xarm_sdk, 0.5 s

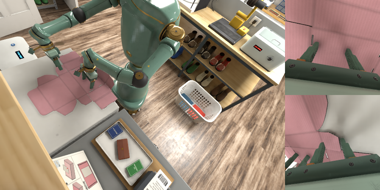R 601 -159 24, -1 39 -92, 2 -92 -39, 44. L 517 35 16, 20 0 -98, 0 -100 0, 76. Base. Camera 715 534 785, -48 -24 -85, -72 66 22
right.set_servo_cartesian([600.6, -158.9, 23.8, -157.1, 0.2, 1.6])
right.set_gripper_position(342)
left.set_servo_cartesian([517.4, 35.3, 16.3, -179.9, -11.6, 0.3])
left.set_gripper_position(584)
base.move(0.0, 0.0, 0.0)

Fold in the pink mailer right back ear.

right.set_servo_cartesian([601.8, -133.1, 43.9, -158.0, 0.1, 1.5])
right.set_gripper_position(341)
left.set_servo_cartesian([517.1, 36.9, 1.9, -179.1, -11.1, -0.5])
left.set_gripper_position(587)
